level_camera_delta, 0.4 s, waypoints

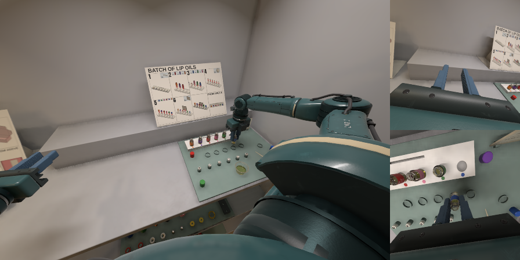R 214 463 530, 0 100 0, 92 0 39, 21. L -435 291 251, -12 14 98, 99 0 13, 32. Base. Head -37 38. Camera 535, 0 61 79, 100 0 0

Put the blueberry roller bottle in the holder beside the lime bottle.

R503492567500486500492 L500500501 B500500500 E501500
